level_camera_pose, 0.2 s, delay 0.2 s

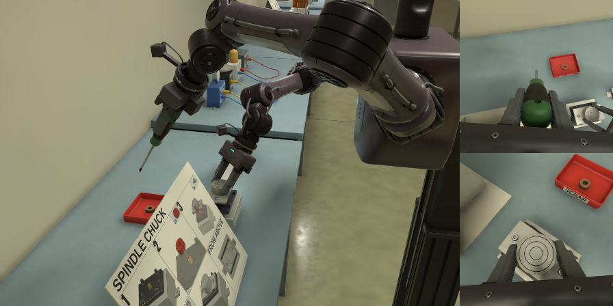R -27 626 1032, -50 83 -26, -47 0 88, 51. L -144 366 857, -48 84 25, 46 0 89, 31. Base. Camera 741, 0 45 89, 100 0 0
R493656508450583474453500588051 L464591464452584525546500589031 B500500500

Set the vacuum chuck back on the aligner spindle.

R493657508450583473453500588041 L464591464452584525546500589000
